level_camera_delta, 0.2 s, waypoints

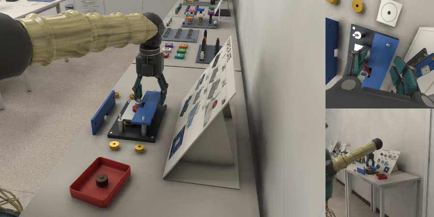R -37 462 883, 0 100 1, 98 0 -18, 70. Base. Camera 1358, 0 50 87, 100 -1 0

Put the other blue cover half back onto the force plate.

R498477500499500499460 B500500501
